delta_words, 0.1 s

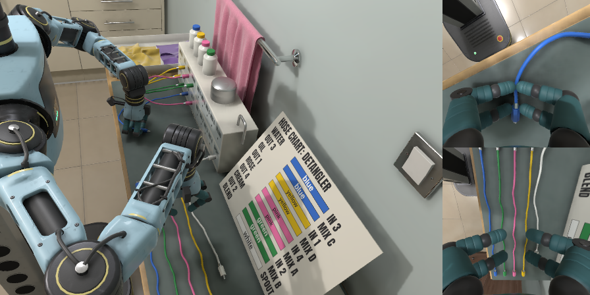R -28 683 481, 0 100 0, 94 0 34, 24, tips 19 -20 109, 19 20 109, -19 20 109, -19 -20 109. L -212 803 874, -4 100 0, 14 0 99, 0, tips 19 7 110, 19 -8 110, -19 -13 109, -19 12 109. Base. Camera 1590, 7 69 72, 99 -10 0

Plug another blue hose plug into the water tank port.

R right 0t500500500i500501499m500500500r500499499 L up 4 away 1 tipaway 0t500496497i500505496m500503498r500496498 B500500500
